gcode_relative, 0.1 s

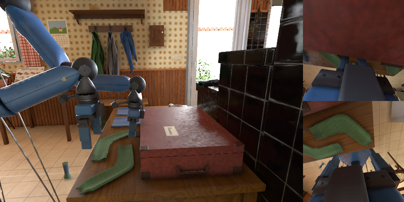R 457 -63 137, 0 0 -100, 0 -100 0, 94. L 563 129 62, -14 0 -99, 6 -100 -1, 28. Base. Camera 662 -579 388, -1 97 -24, 100 0 -2

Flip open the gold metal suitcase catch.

T2 G91 G1 X-0.6 Y-1.0 Z1.5 A0.0 B1.0 C0.0 S0.4
